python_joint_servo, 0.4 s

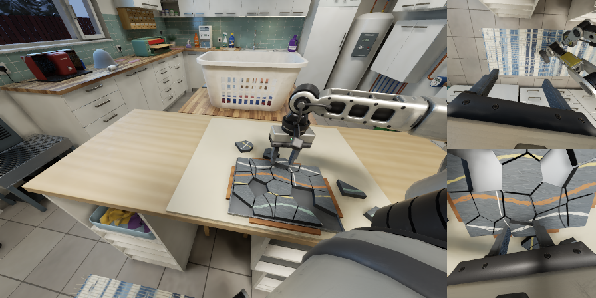R joints 104 89 -107 121 -91 88 -116, 329 -387 62, 0 0 -100, 54 84 0, 49. L joints 126 91 -116 133 -84 97 -8, 289 341 115, 1 -1 -100, -77 -64 0, 92. Torso joints 429. Base. Head -29 40. Camera 114 -42 412, 67 -38 -64, -49 -87 0
right.servo_j([1.822, 1.561, -1.865, 2.107, -1.589, 1.531, -2.020])
right.gripper.move(0.049)
left.servo_j([2.201, 1.595, -2.027, 2.324, -1.461, 1.697, -0.137])
left.gripper.move(0.092)
torso.move(0.429)
base.move(0.000, 0.000, 0.000)
head.move(-0.512, 0.699)

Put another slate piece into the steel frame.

right.servo_j([1.789, 1.554, -1.884, 2.096, -1.610, 1.488, -2.026])
right.gripper.move(0.037)
